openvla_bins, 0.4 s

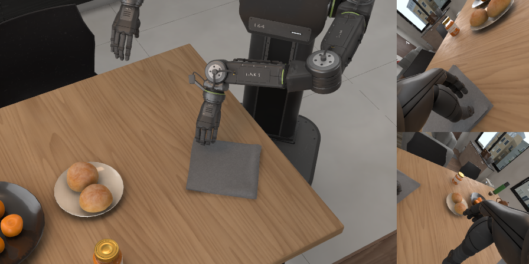R -188 -241 1848, -4 67 74, -26 71 -65, 81, tips 13 -10 103, 18 89 104, 3 90 105, -11 90 102, -24 88 86. L 13 11 1940, -4 67 74, 27 -71 65, 24, tips 13 -21 104, 18 -58 105, 3 -58 105, -10 -58 102, -23 -60 92. Camera 1490, 4 -67 -74

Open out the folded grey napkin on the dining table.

128 128 128 128 128 128 255 128 128 128 128 128 128 128 128 128 128 128 128 128 128 128 129 137 137 128 128 128 76 128 128 128 128 128 128 128 128 128 128 128 128 128 128 128
